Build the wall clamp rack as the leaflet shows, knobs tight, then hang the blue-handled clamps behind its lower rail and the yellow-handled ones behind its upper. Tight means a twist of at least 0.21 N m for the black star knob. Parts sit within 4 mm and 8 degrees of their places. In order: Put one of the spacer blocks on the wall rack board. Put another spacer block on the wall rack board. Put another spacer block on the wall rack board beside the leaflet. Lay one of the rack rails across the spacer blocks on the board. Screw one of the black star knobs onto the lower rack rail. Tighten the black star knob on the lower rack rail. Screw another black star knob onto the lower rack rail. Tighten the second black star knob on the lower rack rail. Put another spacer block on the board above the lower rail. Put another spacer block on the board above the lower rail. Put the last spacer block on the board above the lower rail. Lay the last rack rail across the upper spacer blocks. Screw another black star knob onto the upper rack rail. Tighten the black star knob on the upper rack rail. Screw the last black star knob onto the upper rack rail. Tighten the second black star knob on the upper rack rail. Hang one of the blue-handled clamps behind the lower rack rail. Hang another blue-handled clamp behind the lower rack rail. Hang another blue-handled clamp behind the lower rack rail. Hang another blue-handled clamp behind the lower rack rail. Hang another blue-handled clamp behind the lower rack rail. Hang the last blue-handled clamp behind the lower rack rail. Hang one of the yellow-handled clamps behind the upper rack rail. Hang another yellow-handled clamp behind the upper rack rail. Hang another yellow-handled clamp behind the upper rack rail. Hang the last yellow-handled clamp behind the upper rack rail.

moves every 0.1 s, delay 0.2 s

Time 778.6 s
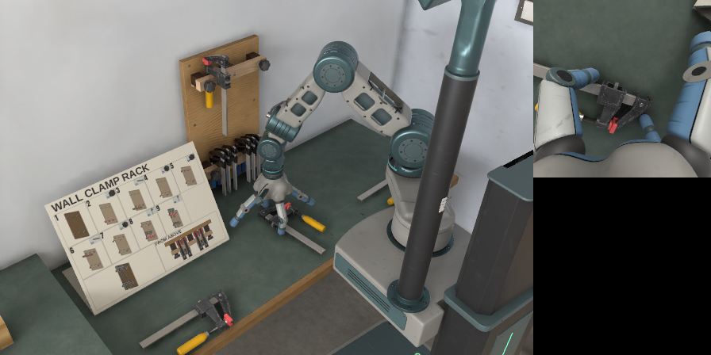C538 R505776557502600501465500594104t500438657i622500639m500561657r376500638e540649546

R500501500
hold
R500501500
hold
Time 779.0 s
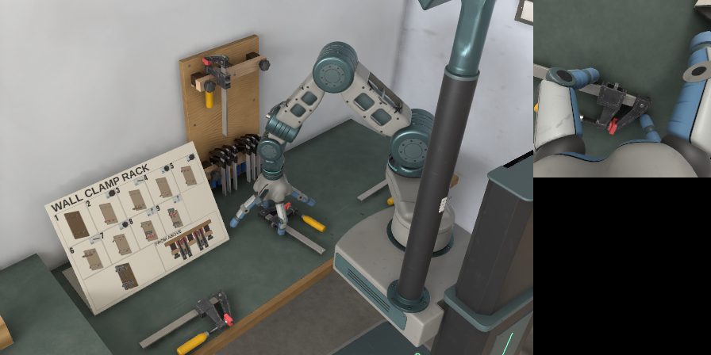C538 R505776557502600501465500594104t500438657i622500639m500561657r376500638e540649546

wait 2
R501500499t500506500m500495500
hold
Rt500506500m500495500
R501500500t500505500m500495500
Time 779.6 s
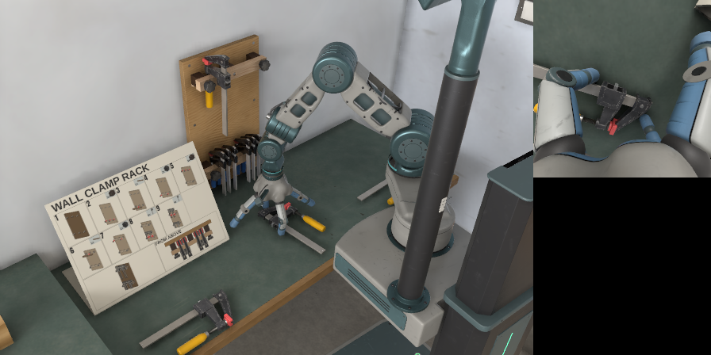C538 R505776556502600501465500594099t500441657i622500639m500559657r376500638e540649546

Rt500505500m500495500
Rt500505500m500495500
R500500500t500505500m500500501
Rt500505500
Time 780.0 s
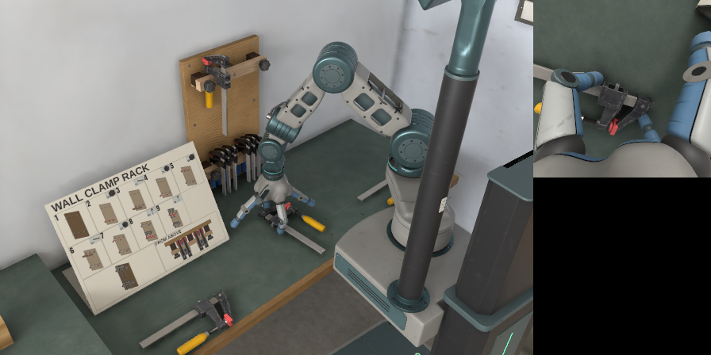C538 R505776556501600501465500594088t500448657i622500639m500555657r376500638e540649546

Rt500503500i501500500m500494500
Rt500511498i500500501m500479496r503500502
Rt500520495i497500503m500466491r506500505
Rt500523494i493500506m500463489r507500506
Rt500524494m500463489r507500505
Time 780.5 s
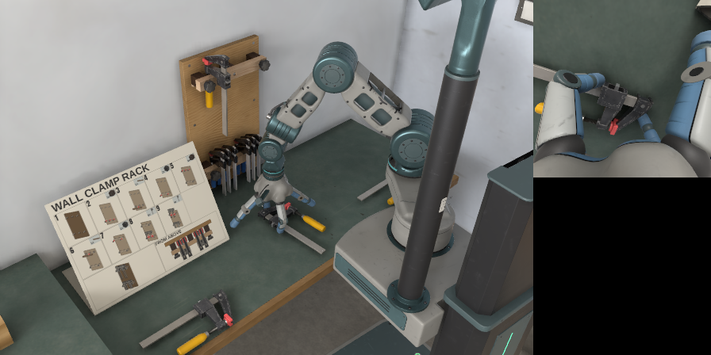C538 R505776556501600501465500594085t500450657i623500639m500553658r378500640e540649546

Ri493500505r507500505
Ri493500505r507500505
Ri493500505r507500505
Ri493500505r507500505
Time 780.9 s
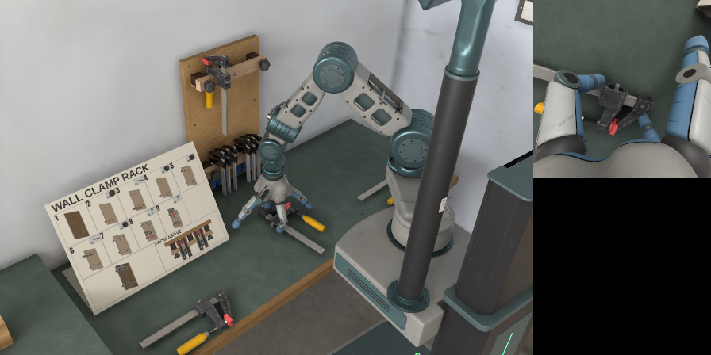C538 R505776556501600501465500594083t500451657i615500646m500553657r387500647e540649546

Ri493500505r507500504
R500498500i493500504r507500504
R500496500i493500504r507500504
R500493500i493500504r507500504
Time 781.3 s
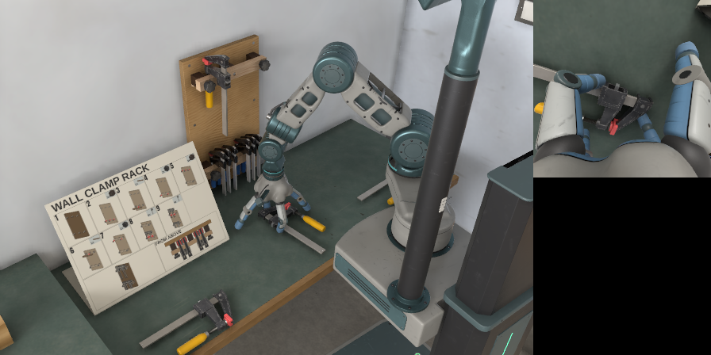C538 R505776556502600501465500594083t500451657i607500651m500553657r395500652e540649546

R501491500i493500504
R501490500
R501488500
R501487501
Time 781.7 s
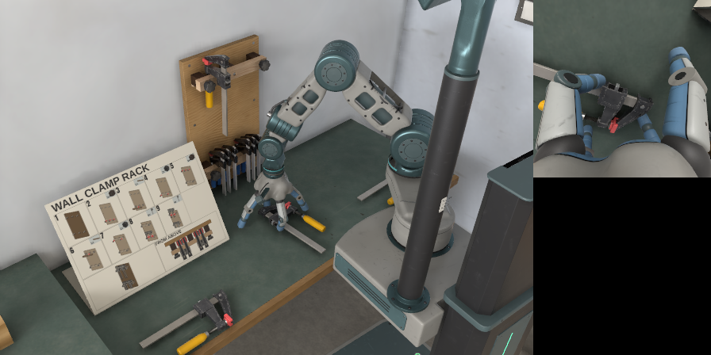C538 R505773556501600501465500594083t500451657i599500656m500553657r402500656e542647545

R502487501
R503487501
R504486501
R505486502
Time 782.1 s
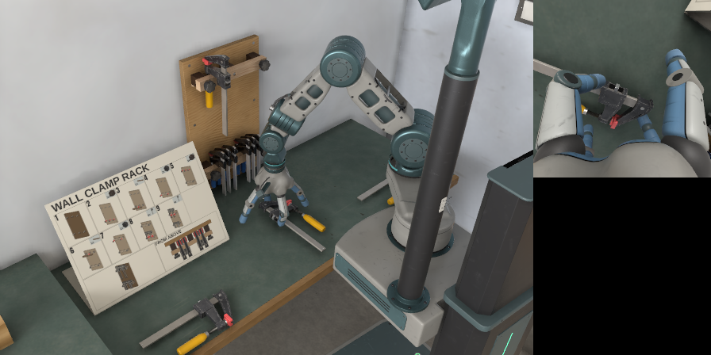C538 R506769557501600501465500594083t500451657i598500656m500553657r402500656e545644545

R505486502
R505487502
R506487502
R506487502
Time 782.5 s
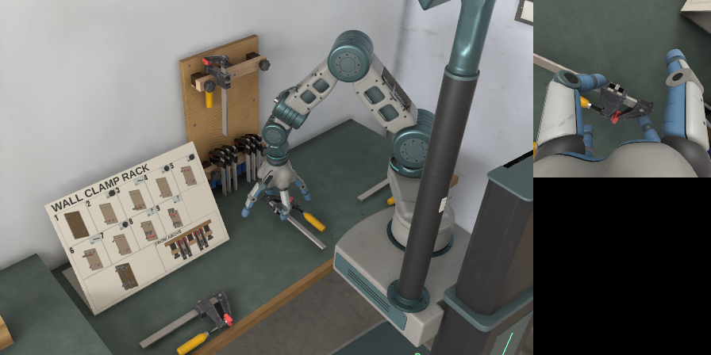C538 R508763558501600501465500594083t500451657i598500656m500553657r402500656e550640544

R506488502
R506489502
R506491502
R506492502
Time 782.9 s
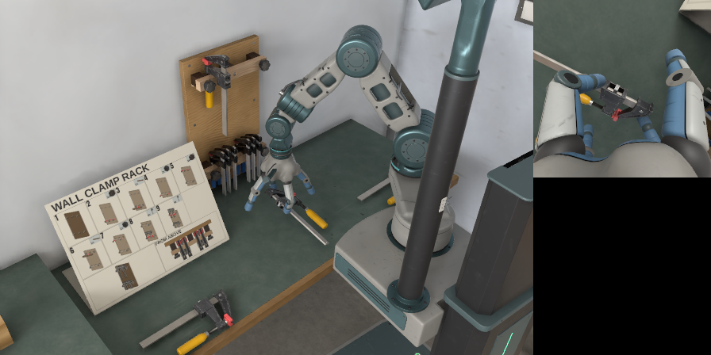C538 R511758558501600501465500594083t500451657i598500656m500553657r402500656e554637544

R505493502
R504494502
R503496502
hold
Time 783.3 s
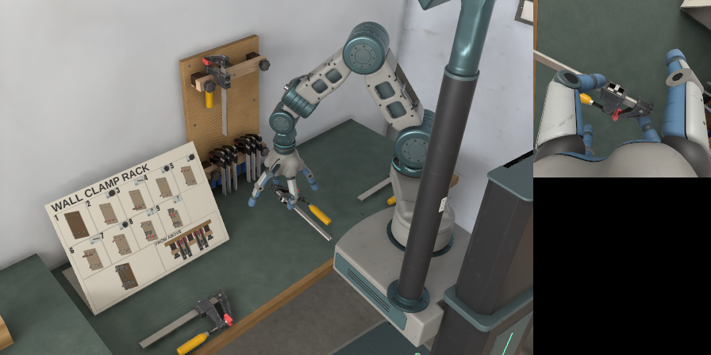C538 R513756559501600501465500594083t500451657i598500656m500553657r402500656e557636544

R500498500
hold
hold
hold
Rt500521495i509500495m500462488r497500497
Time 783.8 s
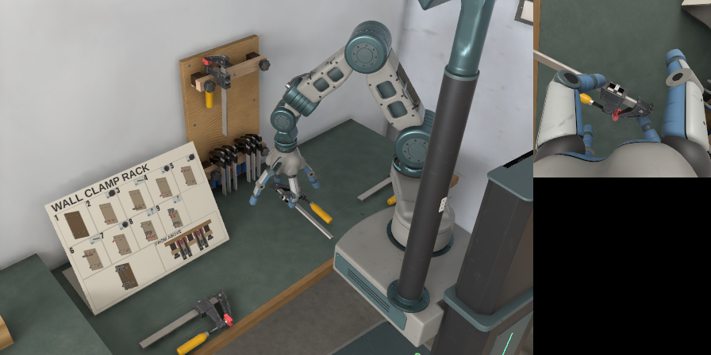C538 R513755560501600501465500594083t500451657i598500656m500553657r402500656e557635544

Ri512500493r509500503
Rr513500505
Ri510500493r513500505
Ri509500493r514500504
Ri509500493r514500504
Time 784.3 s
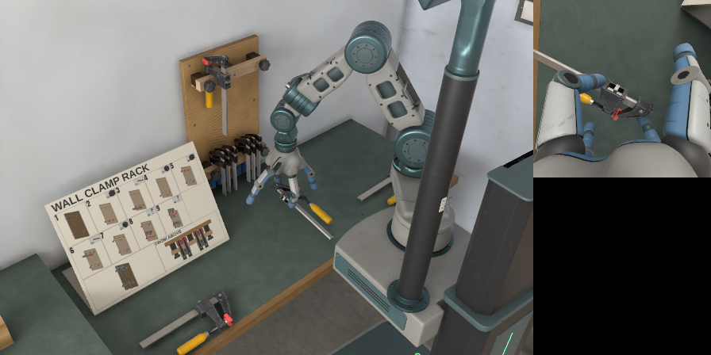C538 R513755560501600501465500594083t500451657i609500649m500553657r412500659e557635544

Ri510500492r514500503
Ri508500494r514500503
Rr514500502
hold
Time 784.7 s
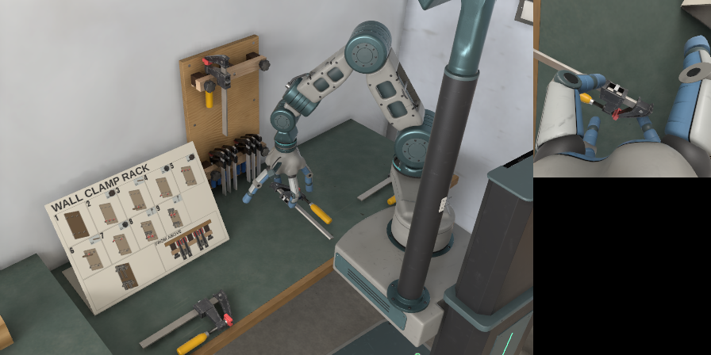C538 R513755560501600501465500594083t500451657i621500641m500553657r427500663e557635544

hold
Rr500500499
Rr514500500
Rr514500500
Rr514500500
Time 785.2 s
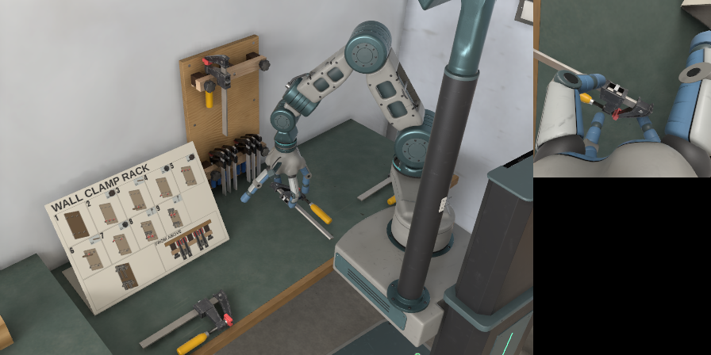C538 R513755560501600501465500594083t500451657i623500639m500553657r438500664e557635544

Rr514500499
Rr514500498
Rr514500498
Rr514500497
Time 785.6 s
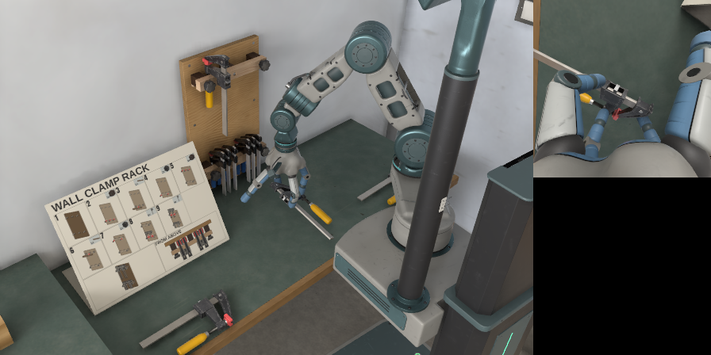C538 R513755560501600501465500594083t500451657i623500639m500553657r457500664e557635544

hold
hold
Rr512500496
Rr513500496
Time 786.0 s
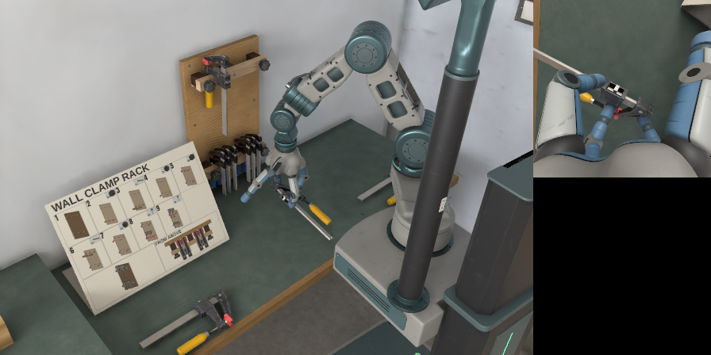C538 R513755560501600501465500594083t500451657i623500639m500553657r468500661e557635544

Rr510500497
Rr506500498
Rr505500499
Rm501462488
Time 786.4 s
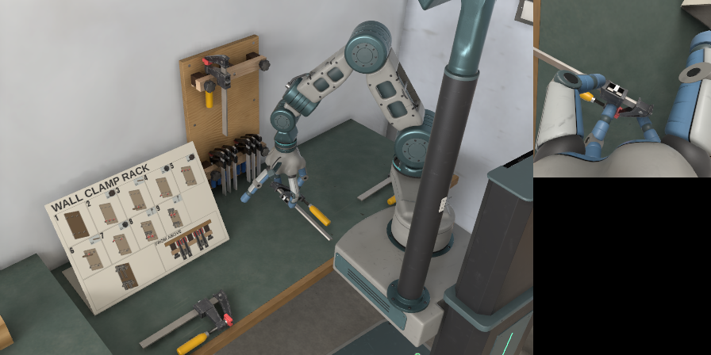C538 R513755560501600501465500594083t500451657i623500639m500553657r472500660e557635544

hold
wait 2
R498491503500499501500
R495482506501498502500
R493473508501497504500
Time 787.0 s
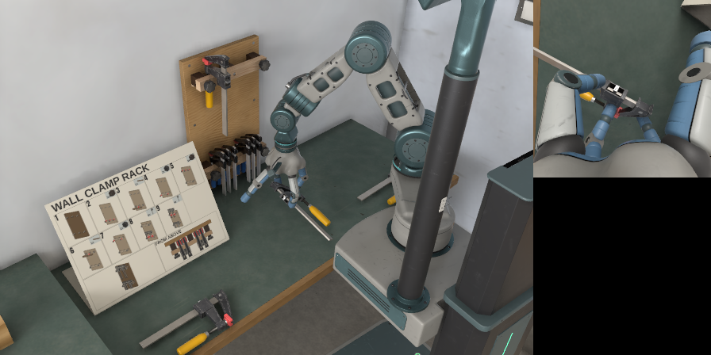C538 R513754560501600501464499593083t500451657i623500639m500553657r472500660e558635544

R492467509502496505500
R493464508503495507500
R495464504503495508500
R497465500503494510500
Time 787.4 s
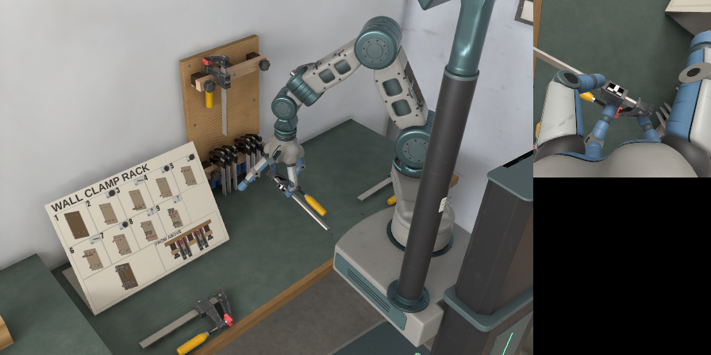C538 R509741564492600504459493591083t500451657i623500639m500553657r472500660e567630542

R499467499503493510500
R499469499504493510500
R498470499504493510500
R498470498503493510500
